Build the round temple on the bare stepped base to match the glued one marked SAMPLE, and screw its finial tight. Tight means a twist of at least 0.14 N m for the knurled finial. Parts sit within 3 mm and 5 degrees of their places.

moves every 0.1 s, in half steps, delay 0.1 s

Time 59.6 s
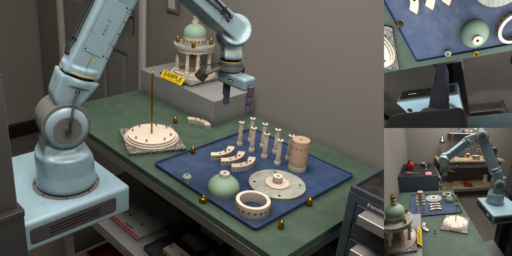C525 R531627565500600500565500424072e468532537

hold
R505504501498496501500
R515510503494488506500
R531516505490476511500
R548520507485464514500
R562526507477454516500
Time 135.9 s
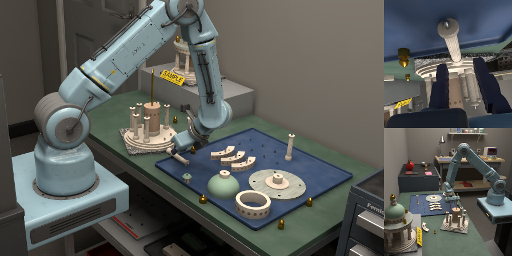C525 R500673583456579544429500429033e495556553

hold
R498500501500500500497
hold
R500500500
hold
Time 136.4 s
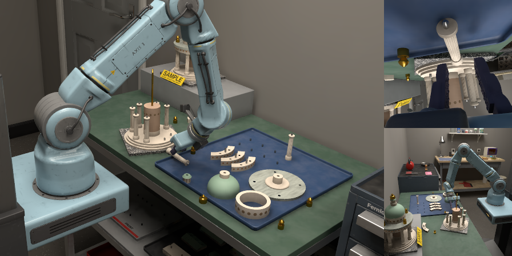C525 R500673583456579544429500429031e495556554

hold
R503518498
R505534497500498500500
R502538496
R496532498500500500487
R496520498e508514509
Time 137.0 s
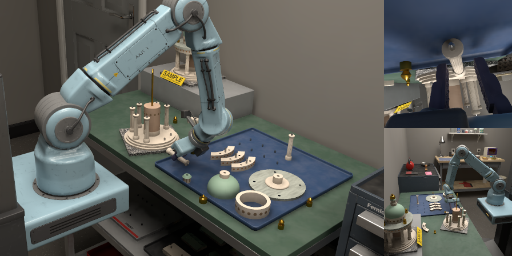C525 R501680583456578544430500429028e500562555

R497508495
hold
hold
R498500501
R498500501500500500482
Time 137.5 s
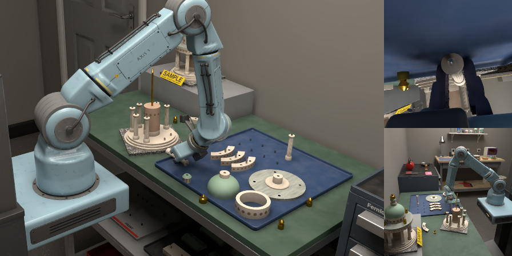C525 R500681582456579544430500429018e500563555

hold
hold
hold
hold
hold
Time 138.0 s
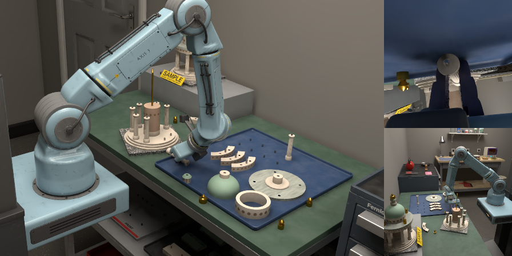C525 R500681582456579544430500429012e500563555

hold
hold
R500478500
R500452500499502498500
R499426503494508494500
R501414509487518489500
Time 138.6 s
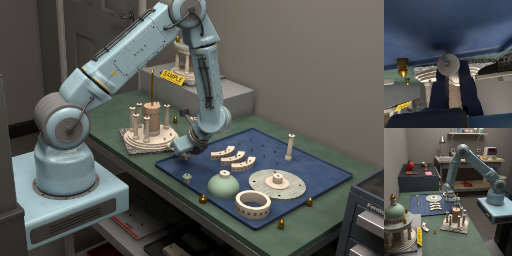C525 R500672583459580543428500431012e493554554

R500438519475534482500
R499470526467546475500
R499488526463548477500
R498494520464544482500
R498498517466540485500
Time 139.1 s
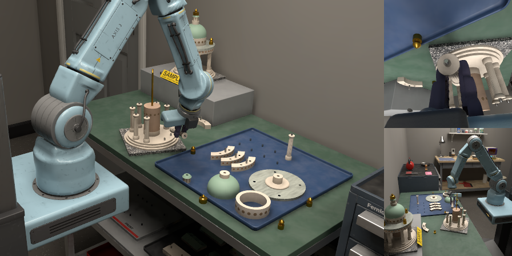C525 R500663588488595527407499463012e468542564

R498498520467540487500
R496498521467538492500
R496498521464540494500
R494496522460544496500
R492492521458546499500
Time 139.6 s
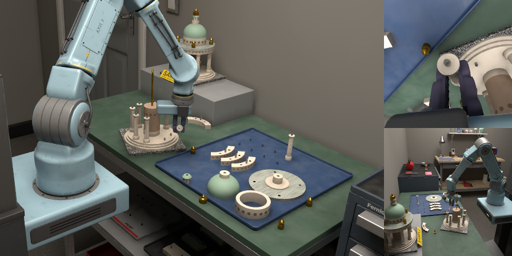C525 R499661593499600497400499500012e447549585

R490490522454550504500
R486490524451554508500
R487490526453556514500e512564548
R487492526454556520500e559544521
R486490524457556525500e588532504
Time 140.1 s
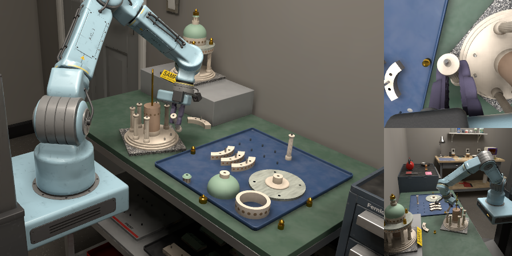C525 R496658600478589460412500548012e444566601

R482490529459554529500e601530494
R482488532462554534500e608534487
R483488531466556536500e599544491
R483488531473552537500e583544491
R485496530480544533500
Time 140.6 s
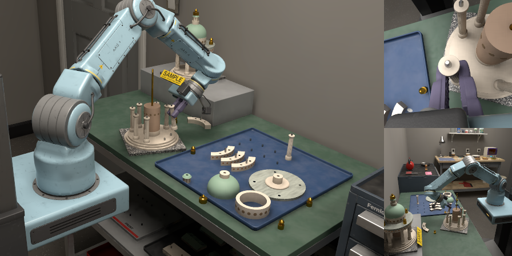C525 R491655609430557458449501586012e468576599

R493516520490528522500
R499530510497514511500
R499522503500504504500
hold
hold
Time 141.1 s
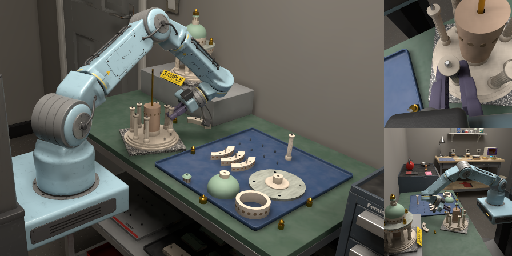C525 R490659611422550463457500590012e474583599

hold
R500502500502500499500
R498506501503500494500
R497508499503500494500
R497508499
R500508500
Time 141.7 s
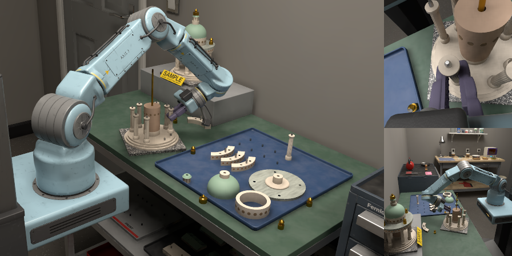C525 R490660611424554464457500590012e472582600

R500510500499500498500
R500512500
R500500500500500500500
hold
hold
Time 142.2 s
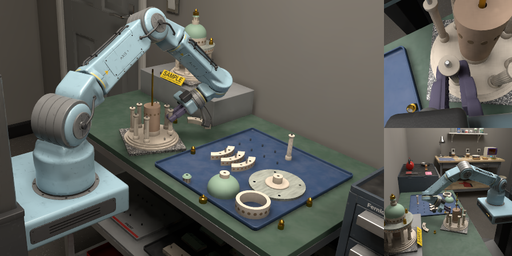C525 R490661611424554464457500590012e472583600

hold
hold
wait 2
R500498500499500498500
hold
R500498500
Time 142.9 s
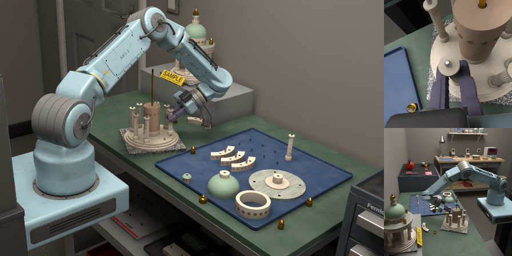C525 R490661611424554464457501590012e472582600

R502500499
R500504500
R500510500
R500512500
R500500500
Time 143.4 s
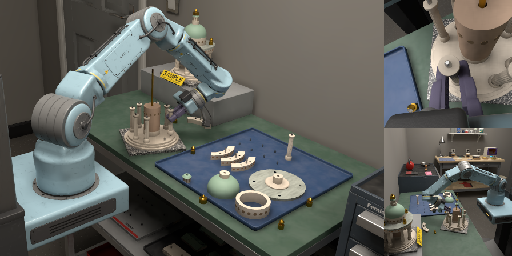C525 R490661611424555464457500590012e472583601

hold
hold
hold
hold
hold
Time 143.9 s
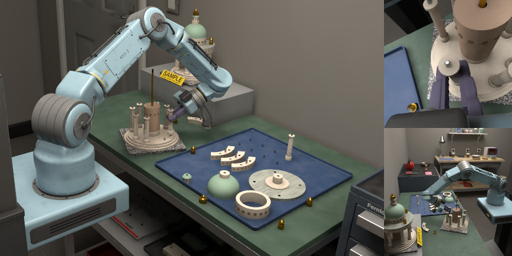C525 R490661611424554464457501590012e472583600

R500500500502500499500
R501498502502500496500
R501496502
hold
R500502500
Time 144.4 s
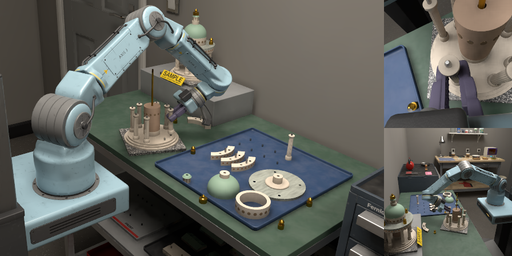C525 R490661611425556464457501590012e471582601

R500506500
R500510500
R499510498
R499508498
hold
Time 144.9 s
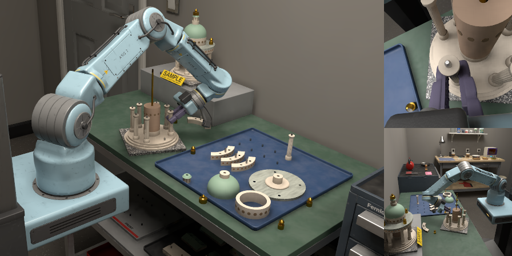C525 R490662611425556464457500590012e471583601

hold
hold
R499500498500500500514
R499500498498500501510
R500500500
hold
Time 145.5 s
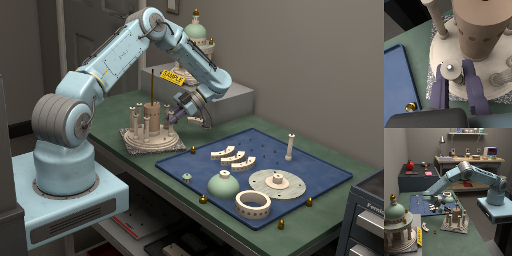C525 R490663611425556464457501590022e471584601

R508494502
R522484506
R540474509503496494500
R558466512508490486500
R568464509515480475506
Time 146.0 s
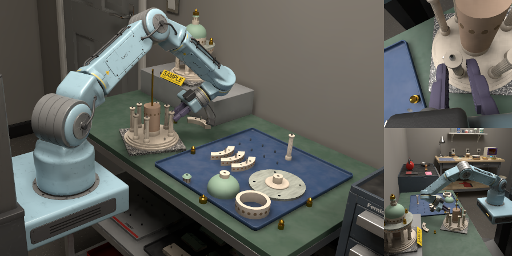C525 R496659613428559463455501589022e475582599

R570468496524468462500
R564470490533460457504
R566472489537458457500
R575476489539458461500
R585478487541458464500
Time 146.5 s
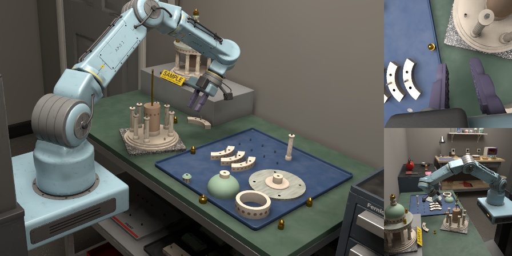C525 R517650611470590468426500568026e466569595

R599484483540460469500
R609492475533466478500
R615498471528468484505
R621502473523470489500
R621504477520472491500
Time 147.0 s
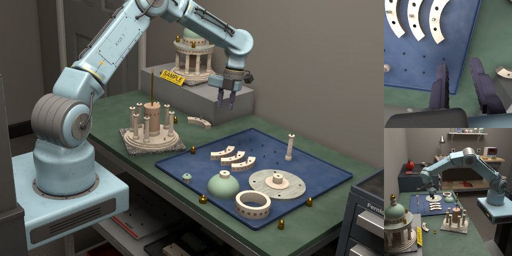C525 R543647604495599489410500543030e478564584

R622506475521474492497
R621508473524474493500
R618508472525474495500
R612510473523474496500
R600512473519476496500
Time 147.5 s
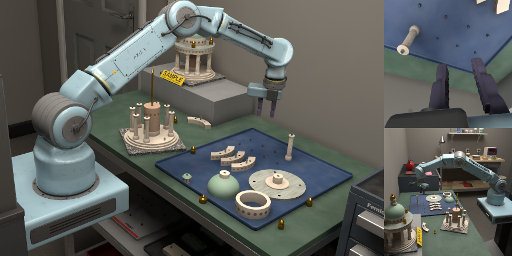C525 R576649597501600509402500519028e502577569

R577520480515482498500
R548532488511490498500
R519532496
R504516500502498499500
hold
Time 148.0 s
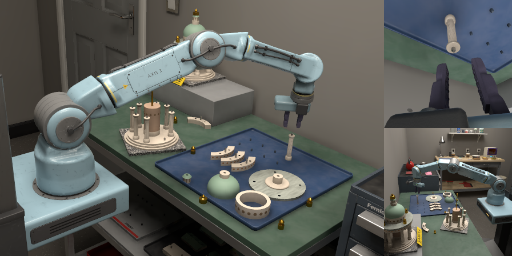C525 R590655593501598518400500508028e512588562

hold
hold
R500516500
R500530500
R500538500
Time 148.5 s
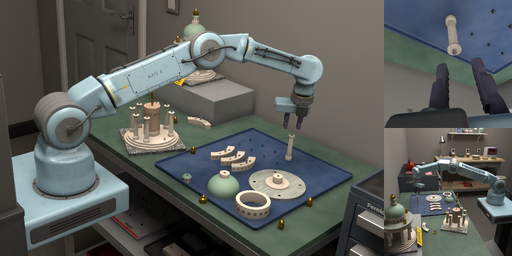C525 R590657593501598518400500508028e513590562

R503536501
R503534501
R500528500500500500496
R497516499
R495506499
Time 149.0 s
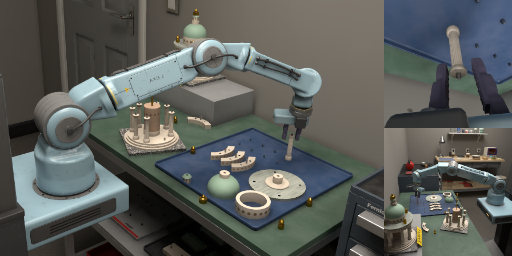C525 R590666593501598518400500508024e514593563

hold
hold
hold
R500500500500500500476
hold
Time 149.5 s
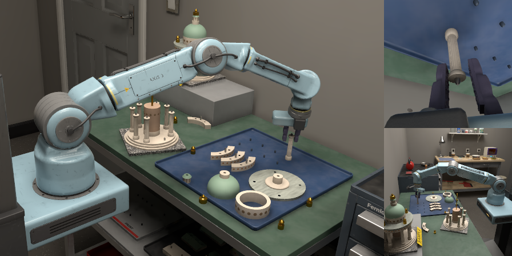C525 R589666593501598518400500508024e513593563

hold
hold
hold
hold
hold
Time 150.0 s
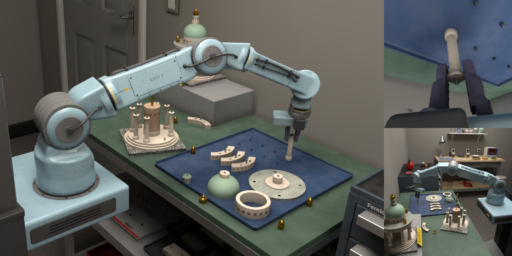C525 R589666593501598518400500508018e513593563

hold
R498480501
R494462501
R465458504500498500500
R434470506500496500500
R410476509500494500500
